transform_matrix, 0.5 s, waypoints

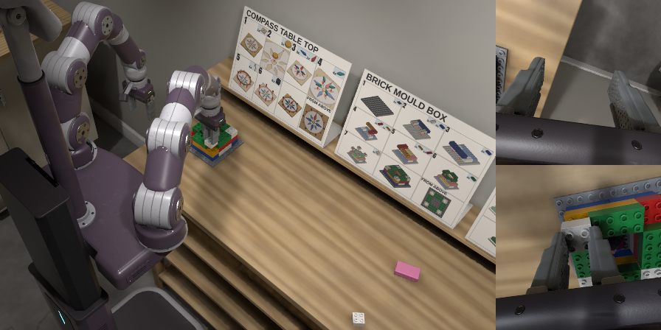R 485 75 105, 0 0 -100, -3 100 0, 25. L 392 313 130, 0 0 -100, -20 98 0, 70. Base. Camera -408 -893 1448, 49 44 -75, 68 -73 2
right matrix: -1.000 -0.028 -0.003 0.485 -0.028 1.000 -0.004 0.075 0.003 -0.004 -1.000 0.105; gripper: 0.025
left matrix: -0.980 -0.197 0.001 0.392 -0.197 0.980 -0.005 0.313 0.000 -0.005 -1.000 0.130; gripper: 0.070
base: 0.000 0.000 0.000

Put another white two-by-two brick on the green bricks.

right matrix: -1.000 -0.028 -0.003 0.487 -0.028 1.000 -0.004 0.073 0.003 -0.004 -1.000 0.103; gripper: 0.021
left matrix: -0.982 -0.189 -0.001 0.392 -0.189 0.982 0.001 0.312 0.001 0.001 -1.000 0.131
